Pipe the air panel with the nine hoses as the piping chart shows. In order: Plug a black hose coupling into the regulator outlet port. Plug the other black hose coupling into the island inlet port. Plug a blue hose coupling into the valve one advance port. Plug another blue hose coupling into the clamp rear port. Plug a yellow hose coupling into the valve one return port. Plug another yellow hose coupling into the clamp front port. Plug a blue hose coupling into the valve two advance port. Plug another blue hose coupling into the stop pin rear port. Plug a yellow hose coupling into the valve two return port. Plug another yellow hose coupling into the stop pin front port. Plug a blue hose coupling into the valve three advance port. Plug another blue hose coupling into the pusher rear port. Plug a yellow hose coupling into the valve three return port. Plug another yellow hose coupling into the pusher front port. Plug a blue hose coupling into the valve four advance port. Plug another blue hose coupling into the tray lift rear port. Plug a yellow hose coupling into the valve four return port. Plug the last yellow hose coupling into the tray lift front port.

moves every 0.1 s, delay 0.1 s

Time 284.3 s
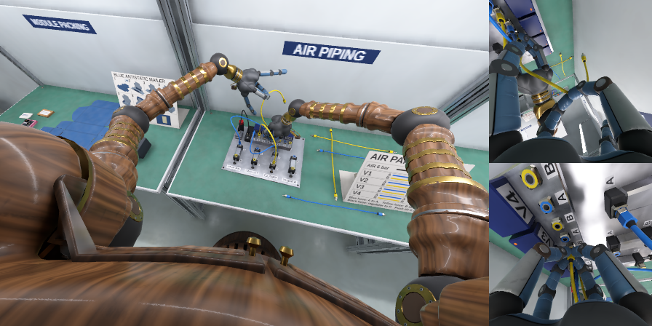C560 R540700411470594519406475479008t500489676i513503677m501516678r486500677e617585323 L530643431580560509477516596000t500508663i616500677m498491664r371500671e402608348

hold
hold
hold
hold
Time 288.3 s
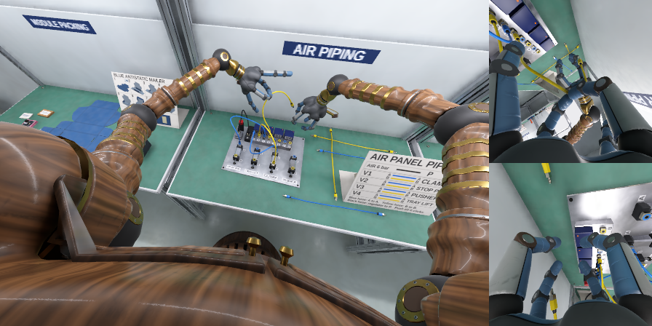C560 R581673424477595521411488456058t500461679i539500679m500539679r462500679e631571315 L534640427582558494502507600000t500508663i616500677m498491664r371500671e409608351

R492449516504490494500e485475513
R493458512503492495500 L500499499
R495470508502494496500
R499485504
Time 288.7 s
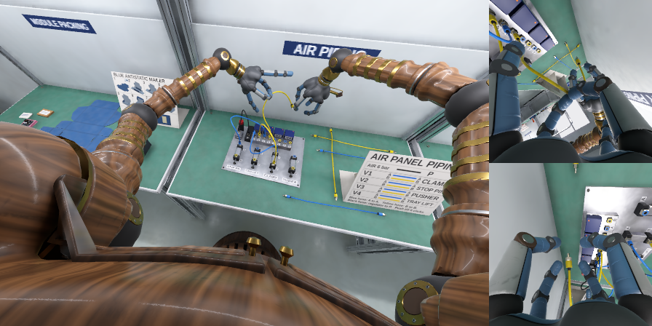C560 R579656429482596523416497446058t500461679i539500679m500539679r462500679e629562318 L534639428582557494502507600000t500508663i616500677m498491664r371500671e409608351

L501499498501500500500
R500500498
hold
hold
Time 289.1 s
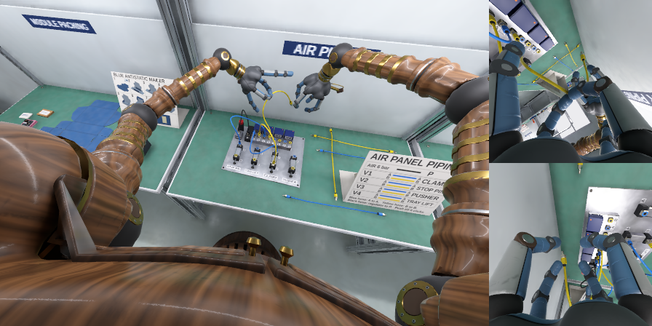C561 R578654430482596523417498444058t500461679i539500679m500539679r462500679e628560318 L534639427582557495502506600000t500508663i616500677m498491664r371500671e409608351

hold
hold
L500499499
hold
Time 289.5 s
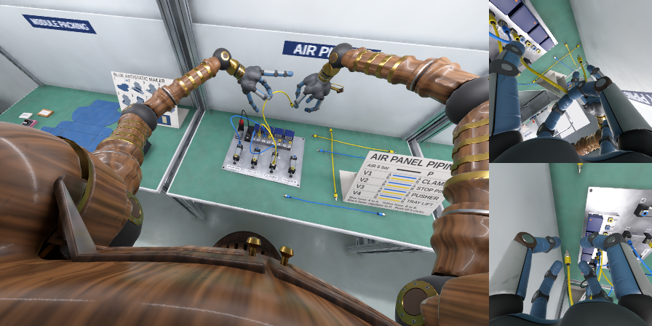C560 R578654430482596523417498444058t500461679i539500679m500539679r462500679e628560318 L534640427582557495502506600000t500508663i616500677m498491664r371500671e409608351

hold
hold
R488501504503500498500t500502500i498500500m500498500r502500500
R476503509505501496500t500504498i495500498m500495498r505500498e480500514
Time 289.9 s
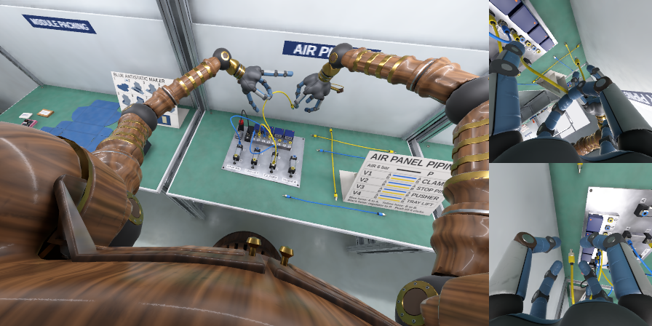C560 R578654430483596523417498445058t500461679i539500679m500539679r462500679e628560318 L534639427582557495502506600000t500508663i616500677m498491664r371500671e409608351

R472505511505501495500t500502500i499500500m500498500r501500500e475498516
R477506510504501496500t500503499i496500499m500495499r504500499
R484509507t500507498i490500497m500490497r510500497
R492511505t500499501i501500501m500501501r499500501
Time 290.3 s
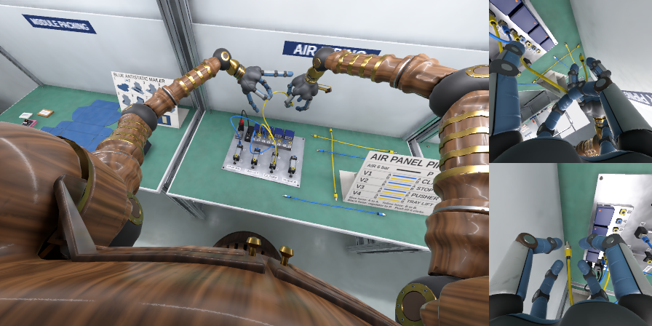C561 R567658436489595529416507446046t500467677i533500677m500532677r467500677e619560324 L534640427582557495502506600000t500508663i616500677m498491664r371500671e409608351

R497507501
Rm500507502
R501498498
hold
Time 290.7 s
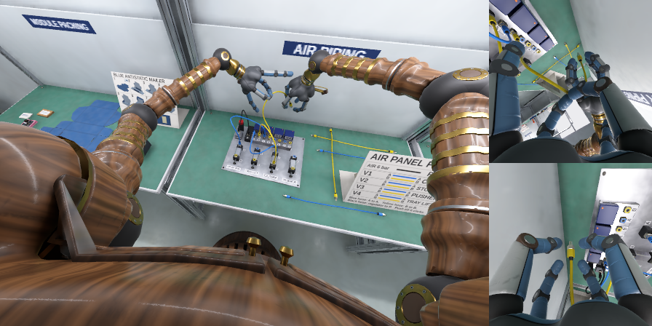C561 R566660436488595529416507446053t500464679i536500679m500536679r464500679e618562325 L534640427582557495502506600000t500508663i616500677m498491664r371500671e409608351

hold
Rt500504500i497500500m500498500r502500500
Rt500509500i492500500m500492500r508500500
Rt500513500i488500500m500489500r512500500
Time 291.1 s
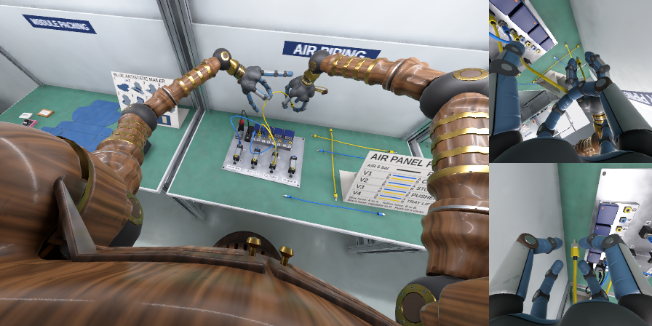C561 R566660437488595529416507446048t500467679i534500679m500535679r466500679e618562325 L534640427582557495502506600000t500508663i616500677m498491664r371500671e409608351

Rt500513500i488500500m500488500r512500500
Rt500513500i487500500m500488500r513500500
Rt500506500i487500500m500488500r513500500
Rt500506499i494500499m500489499r506500499
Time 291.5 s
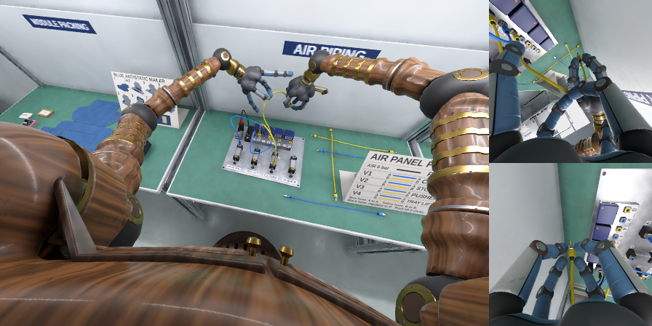C560 R566660437488595529416507446018t500483680i519500680m500521679r481500680e618562325 L534640427582557495502506600000t500508663i616500677m498491664r371500671e409608351

Rt500504499i494500499m500494499r506500499
Rt500504498i494500497m500495497r506500497
Rt500510494i484500491m500486491r516500491
Rt500515490i477500485m500478485r523500485
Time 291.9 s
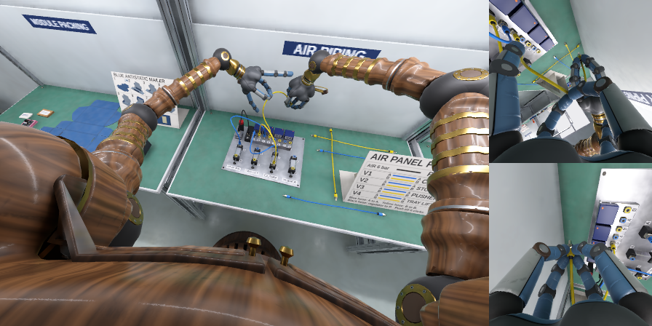C561 R566660437488595529416507446012t500485679i515500679m500516679r485500679e618562325 L534640427582557495502506600000t500508663i616500677m498491664r371500671e409608351

Rm499479487r522500486
Rt500515491i476499485m499478486r523501486
Rt500516490i475499484m499477485r524501485
Rr524501484
hold
Lt500489488i508500496m502520480r496500497
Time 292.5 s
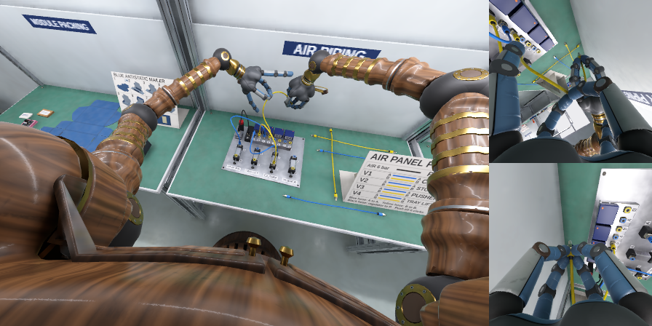C561 R566660437488595529416507446010t500486678i515500678m501515678r486499678e618562325 L534640427582557495502506600000t500508663i616500677m498491664r371500671e409608351

Lt500502495i519500489m502503492r490500493
Lt500511499i523500486m502491498
Lt500511501i519500487m502489500r484500487
Lt500510503i513500490m502488503
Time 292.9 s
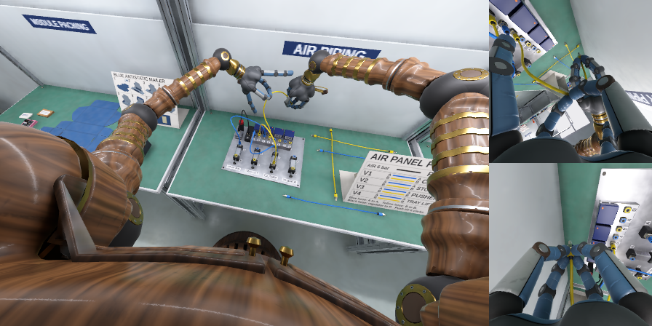C561 R566660437488595529416507446010t500486678i515500678m501515678r486499678e618562325 L534640427582557495502506600007t500514661i635500666m500488660r364500666e409608351

Lt500503501i508500493m500494502
Lm500499500
hold
Ri474499483r524502485 Lm500501500
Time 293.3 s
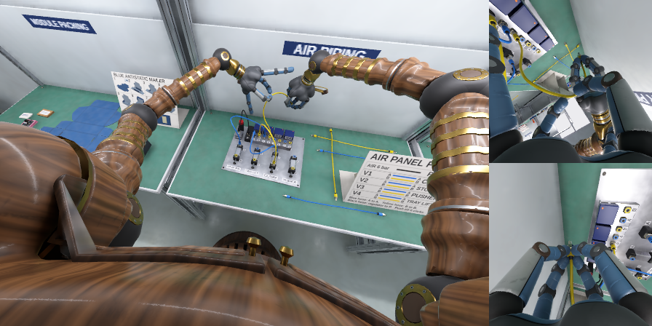C561 R566660437488595529416507446010t500486678i515500678m501515678r486499678e618562325 L534640427582557495502506600020t500520663i646500657m500480663r355500659e409608351

R499498498
R496494495501503501500 L497497499
R492487492501508502500 L493494499e500495502
R487480488502513503500 L489489499e497493502
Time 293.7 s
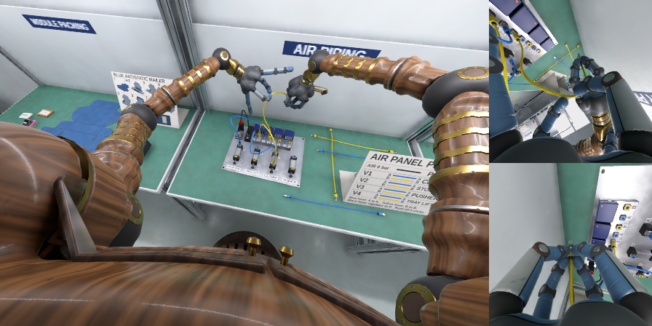C561 R565658435489595531414506449010t500486678i515500678m501515678r486500678e618561324 L533639427582557495502506600020t500520663i646500657m500480663r355500659e409608350

R482475485502516505500 L485485499e495493501
R481474483501517506500 L479480500e492491501
R481474483501518506500e497477498 L475477501499499501500e489488500
R479476483502518505500 L473477501497497502500e487486500
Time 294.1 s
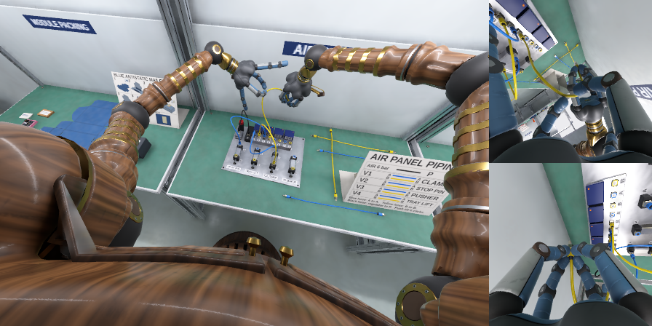C560 R556647429490593536403500475010t500486678i515500678m501515678r486500678e620547322 L523631428581558495501506600020t500520663i646500657m500480663r355500659e402604350

R476478482502517505500 L471479501496496504500e487484500
R472483478501517506500 L470485500494494505500e486482500
R468488474501518506500m499476485r525500484 L471489501493492507500
R462494470501518505500 L471495502491490508500
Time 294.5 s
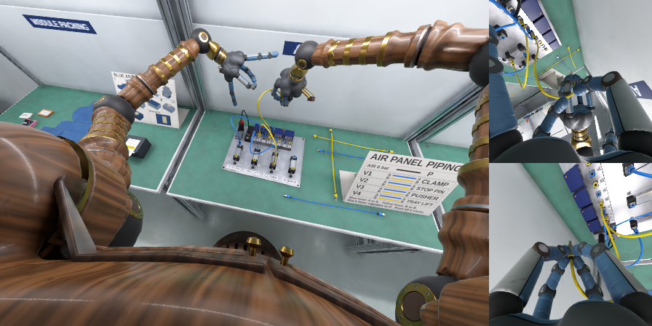C560 R544639420493591541400492502010t500486678i515500678m501515678r486500678e617536321 L510624429577563498491515598020t500520663i646500657m500480663r355500659e393596348

R458497467502518505500e480491508 L471499501490489509500
R457499466502518506500e478492509 L471502502490488510500
R457499466501517506500e475496511 L471501502490488510500
R458499466501517505500e473499512 L471501502490489510500
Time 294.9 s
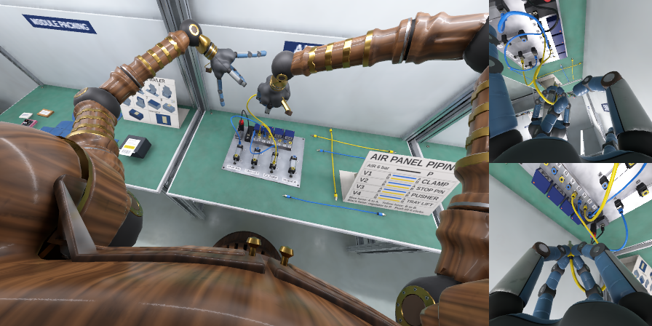C560 R525639406498589545406483528010t500486678i515500678m501515678r486499678e608532324 L496625431568573500470527591020t500520663i646500657m500480663r355500658e387588346

R457498466501518505500e471503513 L472501501490489510500
R457498466502518506500e468506514 L472501502490488510500
R457499466502518506500e465506514 L471501502490488510500
R457499466501518505500e463506513 L472501502491489510500
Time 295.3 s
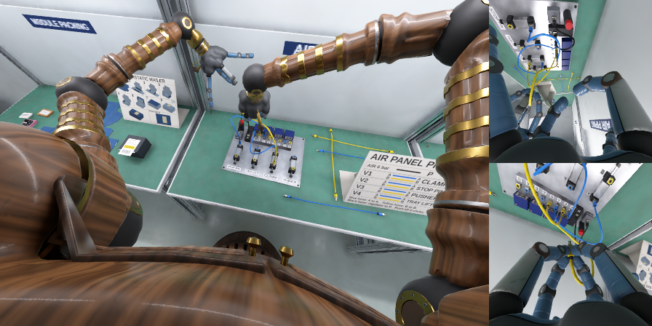C560 R506638391503588547419475552010t500486678i515500678m501515678r486499678e595532330 L483627432557582499450536579020t500520663i646500657m500480663r355500658e384579346

R458500467501518505500e460509513 L472501502490489510500
R462505470502517505500e462513512 L472501502490488510500
R469512475502515505500e464518511 L472501502490489511500
R481526483501513504500e473526510 L472502502490489511500
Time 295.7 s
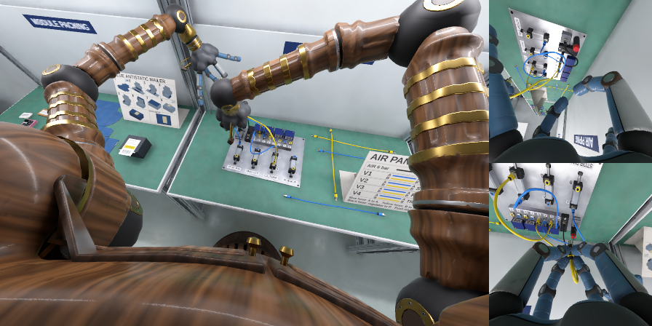C560 R490641378509587548437468571010t500486678i515500678m501515678r486499678e579537334 L470628433545589495432538562020t500520663i646500657m500480663r355500658e384571347

R491537491501511503500e480531509 L472501502490488510500
R498546497501509503500e484537508 L472502502490488510500
R501550500501508503500e490538506 L472501503490489510500
R503553500501508503500e490540505 L472502502490489510500
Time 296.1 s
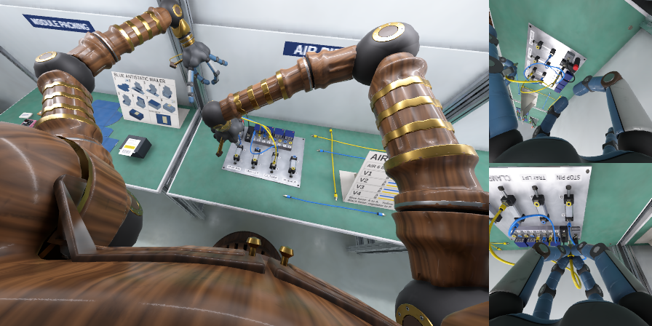C560 R488660376513587547450465579010t500486678i515500678m501515678r486499678e572551338 L456629434534593487417536542020t500520663i646500657m500480663r355500658e386565349

R504552500502508503500e491541503 L472501502491489510500
R503548500502507503500e492538502 L475500502492490509500e516492510
R502542499501505502500e493534500 L480501501493492508500e517494509
R502532500501503501500e494526499 L486499500495494506500e516495509
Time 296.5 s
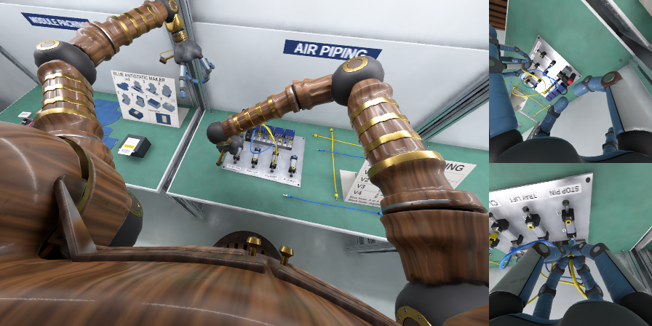C560 R489682377515587547461462584010t500486678i515500678m501515678r486499678e568567338 L444630435524595479407529524020t500520663i646500657m500480663r355500658e390562351

R503528498500501501500e497522499 L491502499496496504500
R502518499e498515499 L495499499
R500510499e498510499
R500504498e497504500
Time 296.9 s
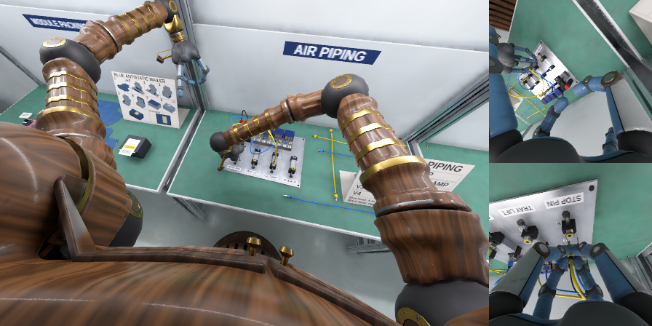C561 R489692377515587547462462584010t500486678i515500678m501515678r486499678e566574338 L441631435522595477406527520020t500520663i646500657m500480663r355500658e392561352

Re499502500
R501499499
hold
hold
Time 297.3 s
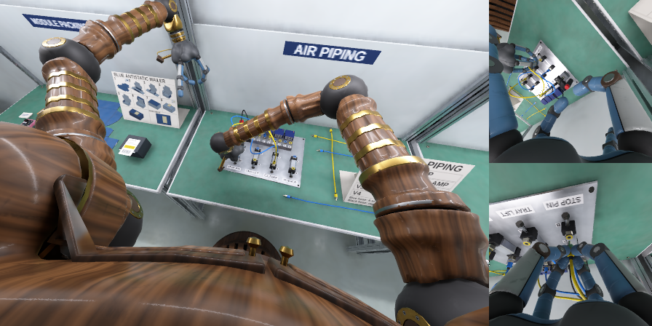C560 R489692377515587547462462584010t500486678i515500678m501515678r486499678e566574338 L441631435522595477406527520020t500520663i646500657m500480663r355500658e392561352

hold
hold
R501499499 L502498498
hold
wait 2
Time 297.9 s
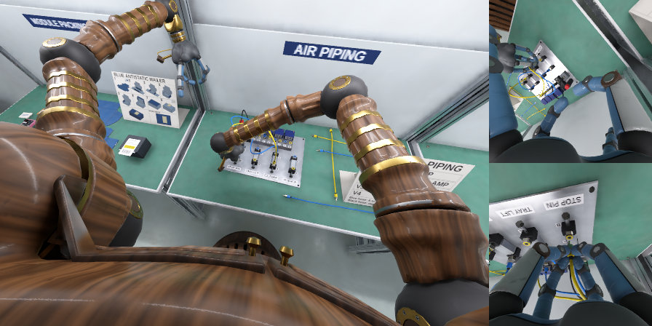C560 R489692377515587547462462584010t500486678i515500678m501515678r486499678e566574338 L442631435522595477406527520020t500520663i646500657m500480663r355500658e392561352

R502502499502500501500t500518489i473500482m499475483r526501482
R502506500m499474483r527501482
R502507499 L501499498
R501505499501500500500i472499481
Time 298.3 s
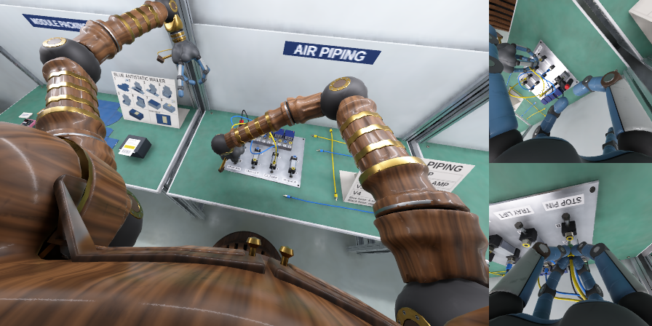C560 R489694378514587548462460583010t500486678i515501678m501515678r486499678e567576338 L442631435522595477406527520020t500520663i646500657m500480663r355500658e392561352

R500505499
R500505499
R501503499
hold
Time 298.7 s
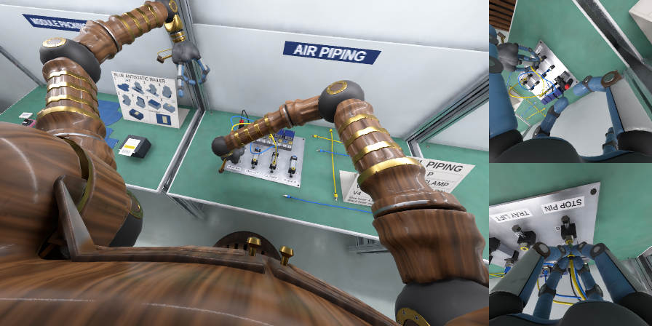C560 R489696378514586549462459583010t500486678i515501678m501515678r486499678e566577338 L442631435522595477406527520020t500520663i646500657m500480663r355500658e392561352

hold
R502507499t500524484i464499473m499466474r535501474
R501511499t500525482i462499471m499464472r537501471e495508499
R501514499t500525482i462498470m500463471e494509499
